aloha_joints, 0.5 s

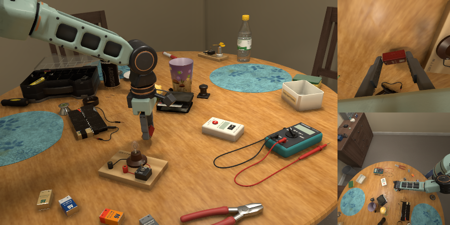R joints 0 83 -49 59 -118 -59 36, 700 -252 785, 5 0 -100, -99 -9 -5, 47. Torso joints 188. Camera -15 -540 1244, 85 26 -46, 27 -96 -6
[-0.007, 1.441, -0.859, 1.029, -2.057, -1.029, 0.621, 0.59, 0.188]

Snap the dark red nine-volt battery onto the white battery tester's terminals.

[-0.174, 1.525, -1.035, 1.120, -2.120, -0.735, 0.701, 0.47, 0.188]
